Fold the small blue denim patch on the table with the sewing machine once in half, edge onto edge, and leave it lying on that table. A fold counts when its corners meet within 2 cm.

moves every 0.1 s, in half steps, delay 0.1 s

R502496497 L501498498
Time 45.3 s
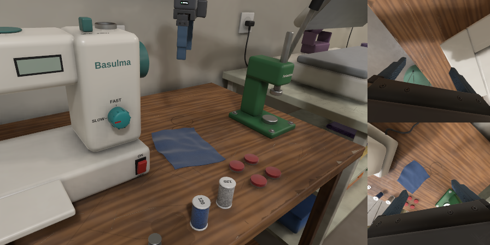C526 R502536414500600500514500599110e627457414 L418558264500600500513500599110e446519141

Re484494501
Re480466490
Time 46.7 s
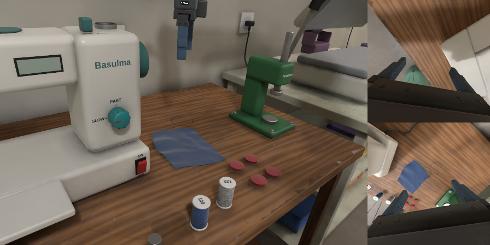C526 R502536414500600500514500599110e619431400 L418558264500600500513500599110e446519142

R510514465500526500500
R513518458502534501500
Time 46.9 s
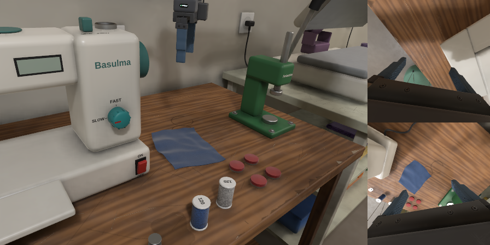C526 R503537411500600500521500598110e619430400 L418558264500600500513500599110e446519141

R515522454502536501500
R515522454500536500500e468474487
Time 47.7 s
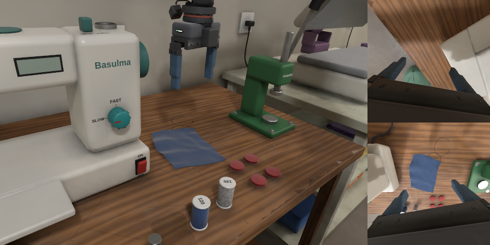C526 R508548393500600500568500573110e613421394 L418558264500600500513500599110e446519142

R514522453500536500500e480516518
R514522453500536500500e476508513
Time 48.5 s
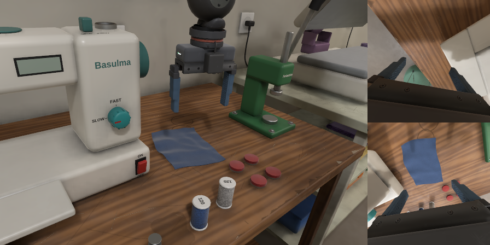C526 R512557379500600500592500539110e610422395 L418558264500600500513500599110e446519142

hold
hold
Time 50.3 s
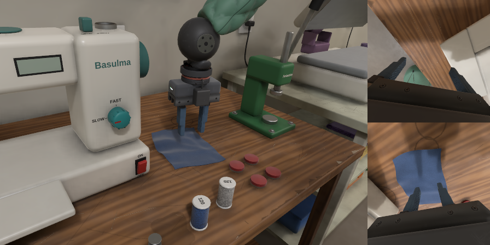C526 R508579389500600499592500539037e598435407 L418558264500600500513500599110e446519141

R501524498
R501516498
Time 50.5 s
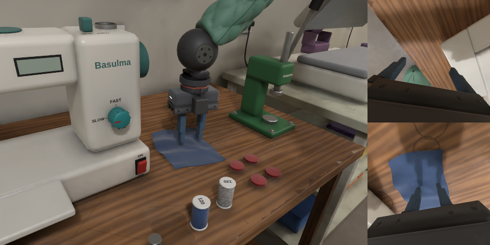C526 R508584390500600500592500539038e596438409 L418558264500600500513500599110e446519141

R501512498
hold
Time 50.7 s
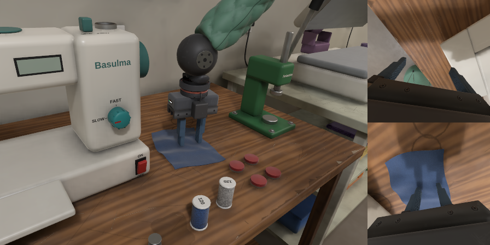C526 R508586390500600500592500539038e595440410 L418558264500600500513500599110e446519141

hold
hold
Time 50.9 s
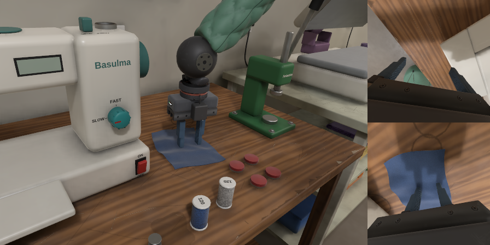C526 R508587390500600500592500539038e595440410 L418558264500600500513500599110e446519141

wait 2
R502502497
R502506497
hold
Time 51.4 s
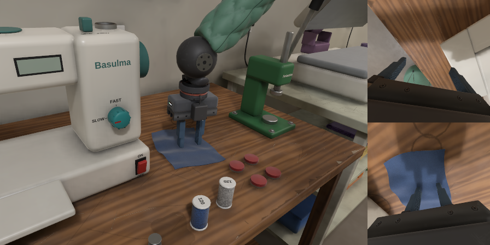C526 R508587390500600500592500539038e594440410 L418558264500600500513500599110e446519141

R501506498500500500500
hold
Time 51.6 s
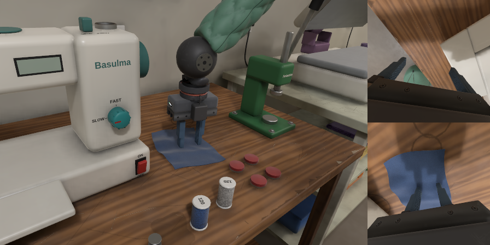C526 R508587390500600500592500539038e594441410 L418558264500600500513500599110e446519142

hold
R508504503
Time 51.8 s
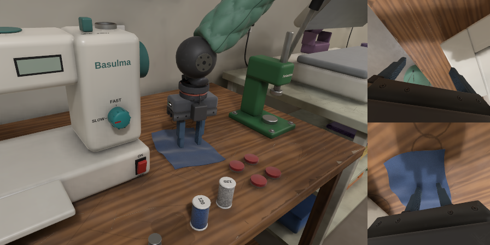C526 R508587390500600500592500540038e594441410 L418558264500600500513500599110e446519142

R516502509
R526500516
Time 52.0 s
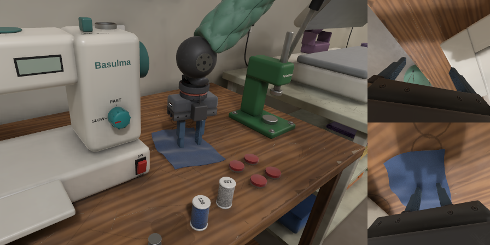C526 R508587390500600500592500539037e594441410 L418558264500600500513500599110e446519142

R532500518
R528500515
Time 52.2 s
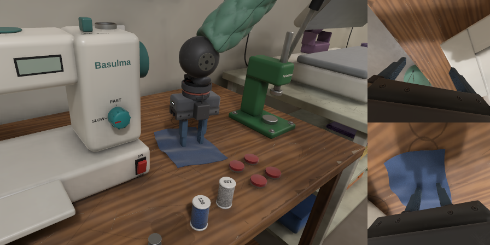C526 R510587392500600500592500539037e596440409 L418558264500600500513500599110e446519142

R522500511
R513500507
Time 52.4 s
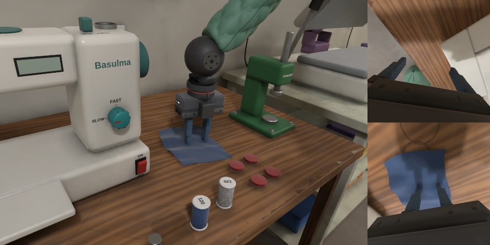C526 R513587393500600500592500539037e598438409 L418558264500600500513500599110e446519142

hold
hold
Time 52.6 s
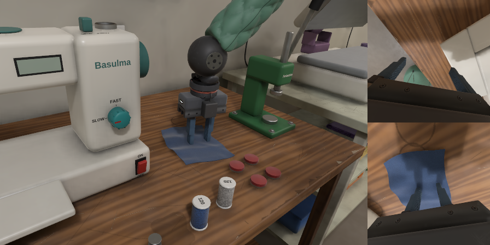C526 R514587394500600500592500539037e599438408 L418558264500600500513500599110e446519142

hold
R504490498
R498478496e495496497
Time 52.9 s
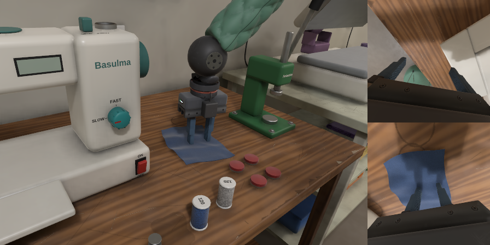C526 R514587394500600500592500539037e599438408 L418558264500600500513500599110e446519142

R470468483
R440468470
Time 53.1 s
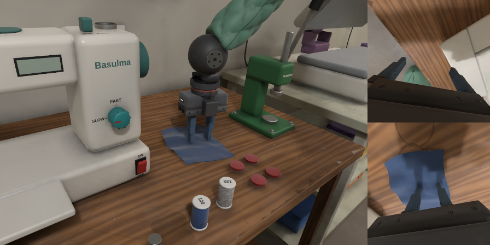C526 R514585394500600500592500539038e600437407 L418558264500600500513500599110e446519142

R433488467
R443510474
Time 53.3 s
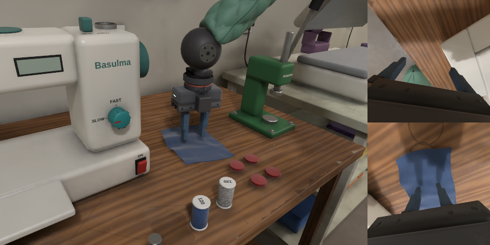C526 R508582391500600500592500540038e597437408 L418558264500600500513500599110e446519141

R469520485e455536522
R490520493
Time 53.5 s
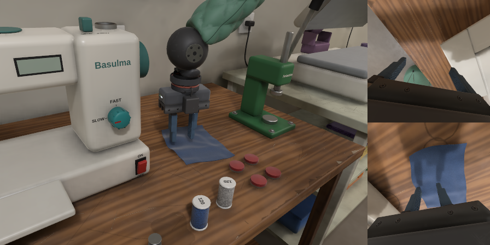C526 R502583389500600500592500539038e592441410 L418558264500600500513500599110e446519142

R502514497
R504510498
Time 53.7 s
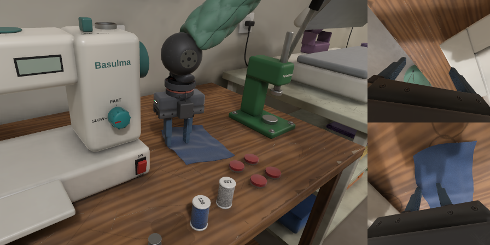C526 R500586388500600500592500539038e589443411 L418558264500600500514500599110e446519142

L501496498
hold
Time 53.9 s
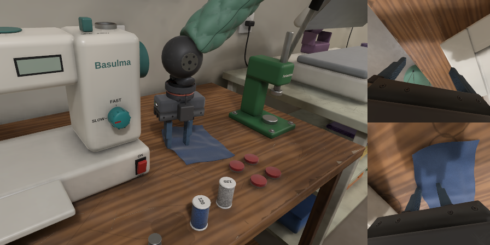C526 R500587388500600500592500539038e589443412 L418558264500600500513500599110e446519141

R501502498
L501498498
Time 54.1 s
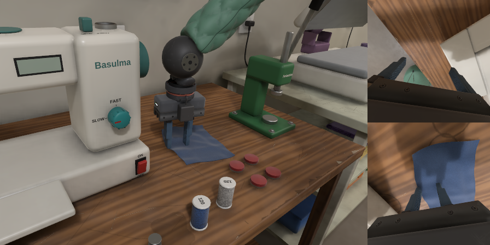C526 R500587388500600500592500539037e589443412 L418558264500600500513500599110e446519142

R501502498500500500493
R503502500
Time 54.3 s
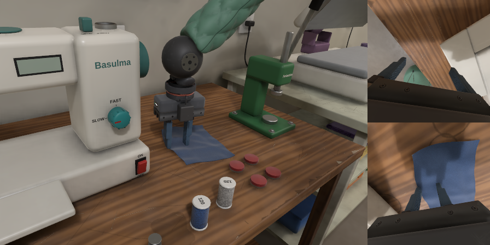C526 R500587388500600500592500539037e589444412 L418558264500600500513500599110e446519142

R506500499500500500490
R507500500500500500490
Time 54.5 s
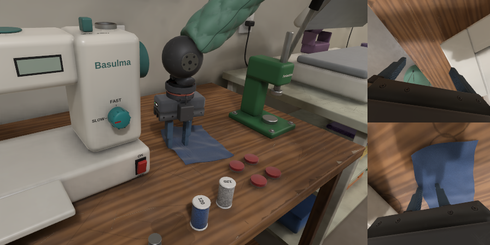C526 R500587388499600500592501539028e589444412 L418558264500600500513500599110e446519142

R509500501500500500490
R509500501
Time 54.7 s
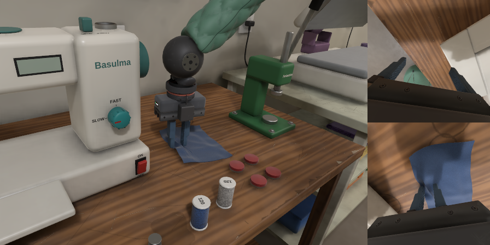C526 R501587388499600500592501539018e590443412 L418558264500600500513500599110e446519142

R509500501501500498491
R509500501
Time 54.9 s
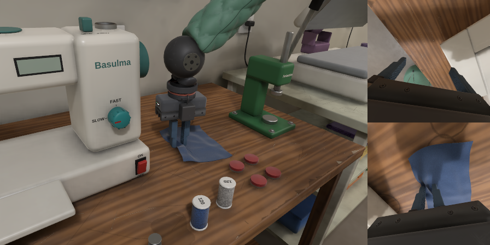C526 R501587389499600500592501539009e590443411 L418558264500600500513500599110e446519142

R507500500500500500495
R507500500500500500500
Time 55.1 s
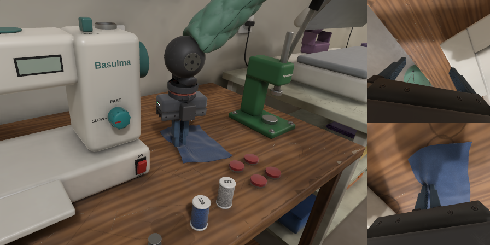C526 R502587389500600500592500539002e590443411 L418558264500600500513500599110e446519142

R507500500
R507498500
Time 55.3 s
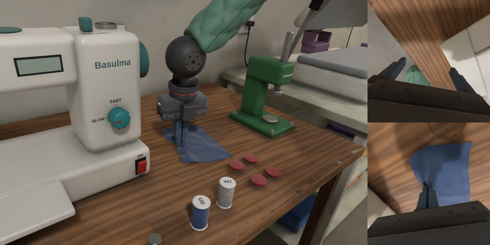C526 R502587389499600500592501539002e591443411 L418558264500600500513500599110e446519142

R506494499
R506484499
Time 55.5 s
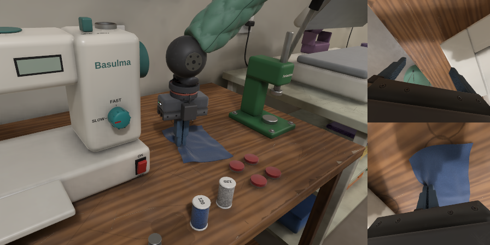C526 R502587389499600500592501539002e591443411 L418558264500600500513500599110e446519142

R506470499
R510456500
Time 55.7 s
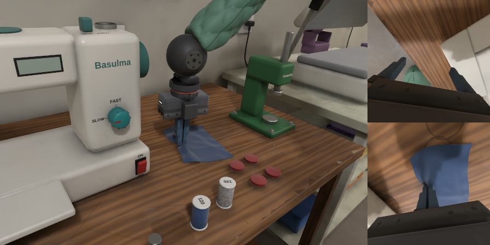C526 R503585389500600500592500539002e592442411 L418558264500600500513500599110e446519142

R513448502e518476486
R520448507
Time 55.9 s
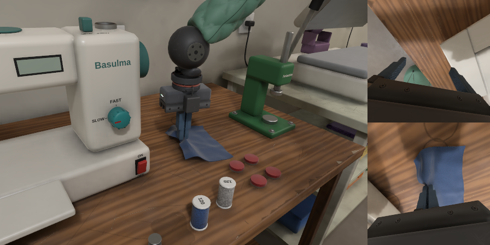C526 R504581389500600500592500539002e594439409 L418558264500600500513500599110e446519141

R526454509
R529468511
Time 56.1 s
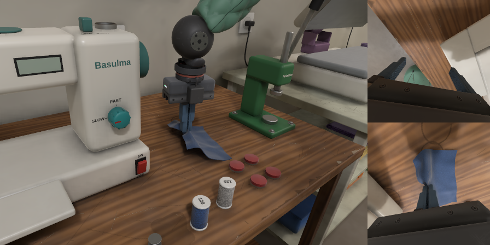C526 R506576390499600500592500539002e598435407 L418558264500600500513500599110e446519141

R529482511 L503498500
R520490507
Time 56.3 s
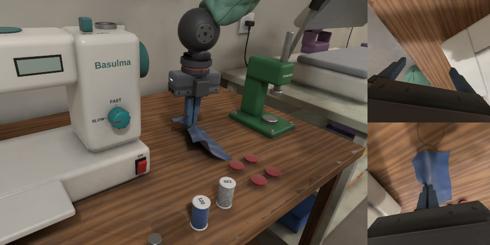C526 R509573392499600500592501539002e602433405 L418558264500600500513500599110e446519141

L501498498
hold
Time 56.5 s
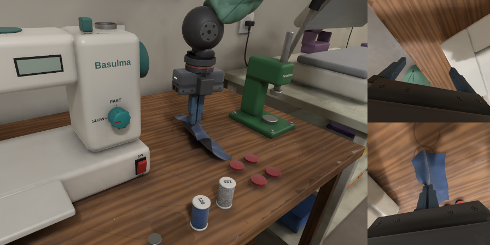C526 R510572392500600500592500539002e604432404 L418558264500600500513500599110e446519142

hold
R515500503500502500500
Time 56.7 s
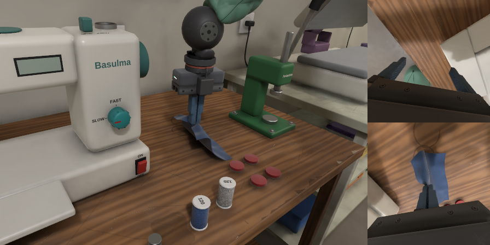C526 R510572392500600500592500539002e604432404 L418558264500600500513500599110e446519142

R530504509500504500500
R538512512500504500500
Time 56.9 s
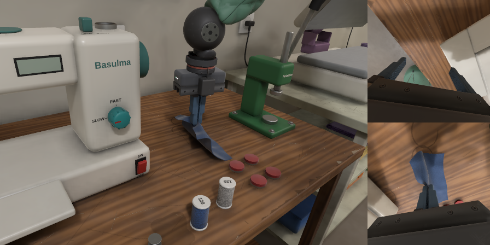C526 R512573393500600500592500538002e605432403 L418558264500600500514500599110e446519142

R538520512500504500500
R532528510501506498500 L501498498
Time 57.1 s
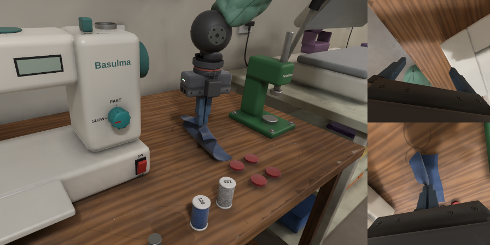C526 R516575395500600500593500537002e607431403 L418558264500600500513500599110e446519141

R526532509
R519530504500504500500
